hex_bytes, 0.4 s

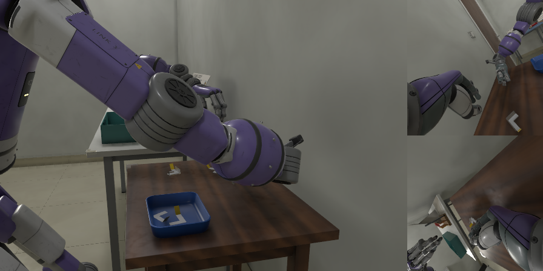R 74 241 809, -57 -28 77, 12 90 42, 0, tips 16 44 123, 23 51 125, 7 50 125, -10 43 56. L 38 179 982, 33 90 -30, -67 45 60, 11, tips 15 -34 124, 24 -60 125, 7 -60 125, -10 -41 66. Base. Camera 331, 0 23 97, 100 0 0

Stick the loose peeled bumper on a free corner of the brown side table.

7E38517EA7116E9606FFF800800800800800800800800800800800800800800800800800800E1D800800800800800800800800800800800800800800800
